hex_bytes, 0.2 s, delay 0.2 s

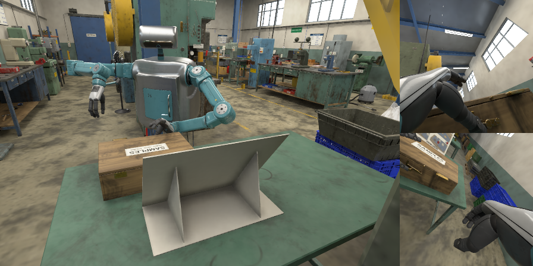R -503 339 1050, 1 100 0, -11 0 -99, 41, tips 15 19 125, 21 74 125, 4 74 125. L -207 381 883, -47 28 -83, -17 90 40, 96, tips 14 15 122, 21 -106 124, 4 -106 125. Base. Camera 502, 1 38 92, 100 -2 0

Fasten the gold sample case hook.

80080080080080080093E8008008008008008008008008008217D38058008008000008057EC801800800800800800800800800800
